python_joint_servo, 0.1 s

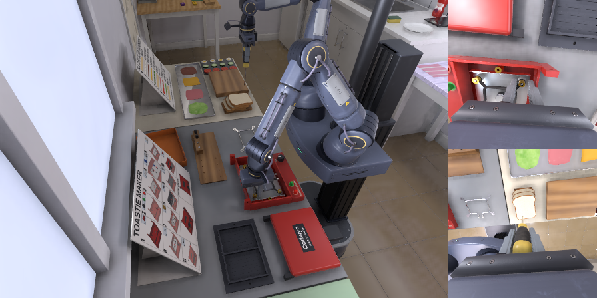R joints -31 -10 -36 105 -26 82 -1, 320 -353 1110, 0 0 -100, 0 -100 0, 29. L joints -36 50 -56 111 33 37 57, 428 237 859, 0 0 -100, 100 0 0, 24. Torso joints 525. Base. Camera 662 840 1691, -14 -71 -69, -98 20 -1
right.servo_j([-0.535, -0.178, -0.630, 1.840, -0.459, 1.426, -0.024])
right.gripper.move(0.029)
left.servo_j([-0.625, 0.876, -0.970, 1.935, 0.579, 0.650, 0.989])
left.gripper.move(0.024)
torso.move(0.525)
base.move(0.000, 0.000, 0.000)

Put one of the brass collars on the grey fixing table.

right.gripper.move(0.000)
left.servo_j([-0.628, 0.876, -0.972, 1.935, 0.578, 0.653, 0.991])
left.gripper.move(0.000)
